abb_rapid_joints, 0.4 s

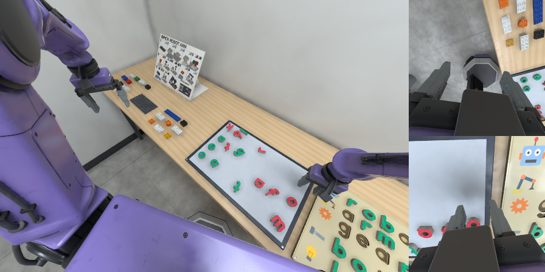R joints 155 18 -7 128 -22 -32 37, 389 -316 57, 0 -1 -100, -28 -96 1, 45. L joints 165 -9 -44 110 41 -78 7, 380 461 268, 0 0 -100, 57 -82 0, 94. Torso joints 705. Base. Camera 120 24 603, 56 18 -81, 31 -95 0
T_ROB_R: MoveAbsJ [155.4,17.6,-7.1,128.1,-21.7,-32.0,37.1], vmax, fine, tool0;
T_ROB_R: g_MoveTo 45.2;
T_ROB_L: MoveAbsJ [164.6,-8.7,-44.2,109.5,40.6,-78.2,6.7], vmax, fine, tool0;
T_ROB_L: g_MoveTo 94.0;
Set_torso [704.8];
Set_base [0.0,0.0,0.0];

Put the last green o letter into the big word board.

T_ROB_R: MoveAbsJ [150.1,3.3,15.7,126.1,-15.5,-31.7,52.8], vmax, fine, tool0;
T_ROB_L: MoveAbsJ [164.6,-8.7,-44.3,109.4,40.7,-78.4,6.8], vmax, fine, tool0;
